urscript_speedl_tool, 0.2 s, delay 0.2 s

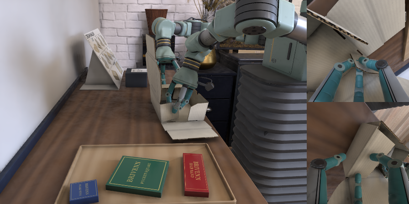R 55 286 1046, 6 92 -40, 12 -40 -91, 66, tips 0 -41 146, 35 21 146, -35 21 146. L 78 327 839, -33 92 -21, 2 -22 -98, 0, tips 0 11 146, 0 -5 145, -8 1 146. Base. Camera 370, 0 34 94, 100 -1 0

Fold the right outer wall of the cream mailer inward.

speedl(in_tool([0.002, 0.002, 0.005, 0.09, 0.01, -0.01]), a=5) # right
rq_move(134) # right
set_thumb([0.000, 0.000, 0.000]) # right
set_index([0.000, 0.000, 0.000]) # right
set_middle([0.000, 0.000, 0.000]) # right
speedl(in_tool([0.001, 0.001, -0.002, 0.00, 0.00, 0.00]), a=5) # left
rq_move(199) # left
set_thumb([0.000, 0.000, 0.000]) # left
set_index([0.000, 0.000, 0.000]) # left
set_middle([0.000, 0.000, 0.000]) # left
set_base([0.000, 0.000, 0.00])
